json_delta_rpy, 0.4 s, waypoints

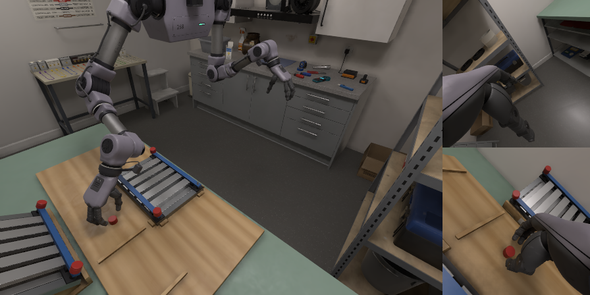R 334 -615 50, 0 0 -100, 26 -97 0, 41, tips 15 19 124, 23 75 125, 5 75 125, -11 40 66, -27 38 59. L 410 260 214, 0 0 -100, -100 0 0, 96, tips 15 12 123, 26 -105 124, 5 -106 125, -16 -106 122, -40 -102 103. Base. Camera 870 -701 634, -53 61 -60, 75 66 2

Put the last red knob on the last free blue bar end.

{"right": {"position": {"x": 1.0, "y": 0.2, "z": -20.4}, "rotation": {"roll": -0.1, "pitch": -0.1, "yaw": 0.0}, "thumb": {"thumb_x": 0.1, "thumb_y": 0.1, "thumb_z": 0.0}, "index": {"index_x": -0.2, "index_y": 0.0, "index_z": 0.0}, "middle": {"middle_x": 0.0, "middle_y": 0.7, "middle_z": 0.1}, "ring": {"ring_x": -0.2, "ring_y": 0.0, "ring_z": 0.1}, "little": {"little_x": -0.1, "little_y": 0.0, "little_z": 0.1}}, "left": {"position": {"x": -0.1, "y": 0.3, "z": 0.1}, "thumb": {"thumb_x": 0.0, "thumb_y": -0.1, "thumb_z": 0.0}}}
